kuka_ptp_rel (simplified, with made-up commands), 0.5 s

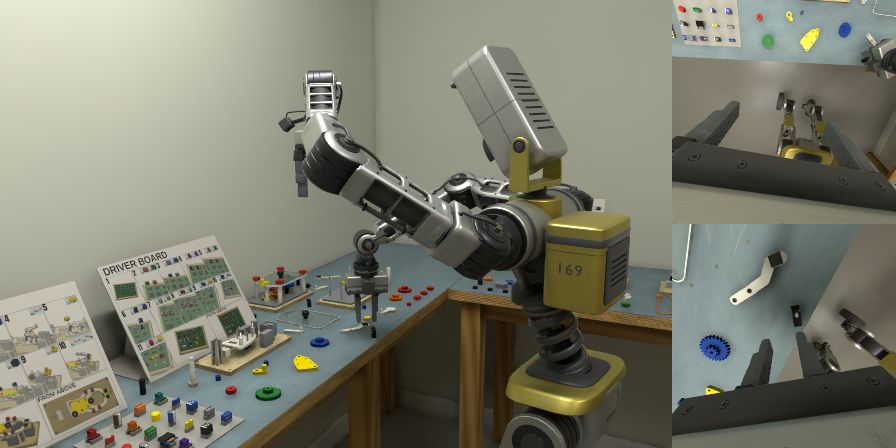R joints 96 9 -126 66 -68 62 92, 531 -71 65, 1 1 -100, -68 -73 -1, 32. L joints 134 43 -97 86 -58 115 -133, 402 235 462, 0 0 -100, 0 -100 0, 110. Torso joints 446. Base. Camera -457 1187 629, 64 -74 -19, -76 -65 -2

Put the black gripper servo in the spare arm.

R: PTP_REL {A1 0.67, A2 2.28, A3 -0.50, A4 1.57, A5 -0.19, A6 0.07, A7 0.07}
L: PTP_REL {A1 0.00, A2 -0.07, A3 0.00, A4 -0.02, A5 0.01, A6 -0.01, A7 0.04}
